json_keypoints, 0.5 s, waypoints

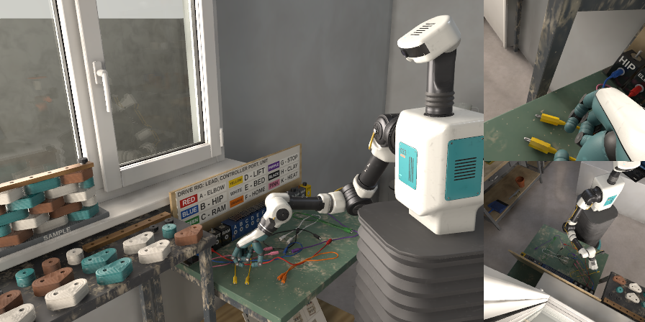R 479 -242 38, 7 28 -96, 95 -32 -2, 11, tips 17 29 106, 18 66 108, 6 43 74, -10 41 66, -21 39 60. Base. Camera 634 899 783, -12 -94 -30, -99 14 -4
{"arm": {"points": [470.5, -276.1, 153.1, 464.7, -237.3, 38.6, 494.2, -247.1, 38.0], "thumb": [17.0, 28.5, 106.0], "index": [17.6, 65.9, 107.7], "middle": [6.5, 43.2, 74.0], "ring": [-9.6, 40.7, 65.8], "little": [-21.1, 38.6, 59.5]}, "base": [0.0, 0.0, 0.000]}

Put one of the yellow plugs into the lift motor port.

{"arm": {"points": [472.9, -254.8, 113.5, 466.6, -218.5, -1.8, 496.9, -227.0, -1.9], "thumb": [16.9, 27.7, 105.8], "index": [17.9, 66.6, 107.5], "middle": [6.5, 43.2, 74.1], "ring": [-9.6, 40.8, 65.4], "little": [-20.6, 38.8, 59.0]}, "base": [0.1, -0.1, 0.000]}
